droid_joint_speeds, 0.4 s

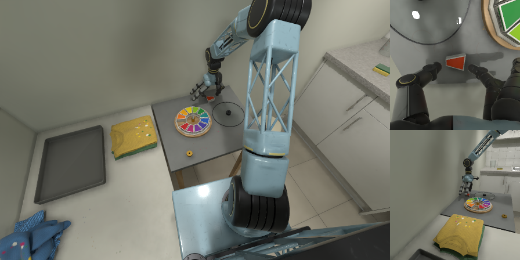R joints 21 46 18 94 -20 44 -83, 772 -107 56, 0 -1 -100, 0 100 -1, 61, tips 0 -43 176, 30 125 157, 0 41 178, -30 125 157. Torso joints 505. Camera 9 187 825, 55 -13 -83, -23 -97 0

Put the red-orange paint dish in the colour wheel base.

[-0.01, 0.03, -0.01, 0.00, -0.01, -0.03, 0.01, 0.60, 0.000, 0.000, 0.000, 0.000, 0.000, 0.000, 0.000, 0.000, 0.000, 0.000, 0.000, 0.000, 0.000]
